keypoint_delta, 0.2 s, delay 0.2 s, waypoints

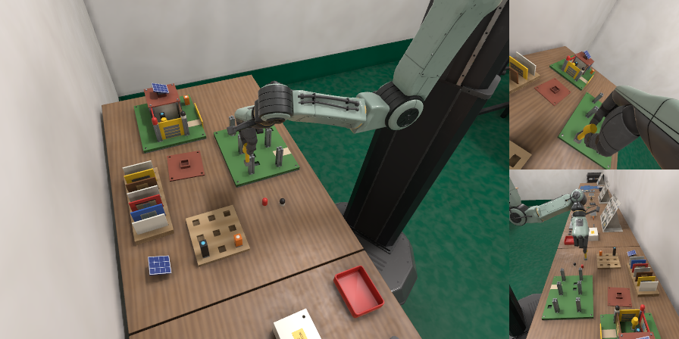R -13 678 686, 0 100 -1, -35 1 94, 6, tips 20 38 148, 21 74 150, 8 54 76, -13 52 68. Base. Camera 1675, 1 75 66, 100 -1 0

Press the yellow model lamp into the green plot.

R521520579496500508500500496t501514496i502486496m500500500r500500500 B500500500
